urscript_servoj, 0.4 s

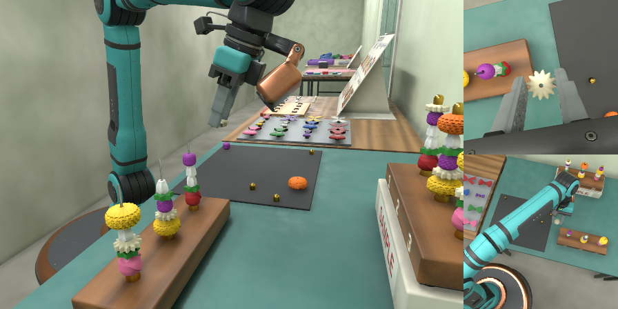R joints 42 7 92 -11 100 -33, 474 -432 181, -36 7 -93, 16 99 0, 30. Camera 582 -982 301, -15 93 -32, 99 15 -4
servoj([0.7352, 0.1161, 1.5985, -0.2001, 1.7464, -0.5743])
rq_move(185)

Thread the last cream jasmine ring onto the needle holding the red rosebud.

servoj([0.8113, 0.1686, 1.5274, -0.2340, 1.7470, -0.6558])
rq_move(191)
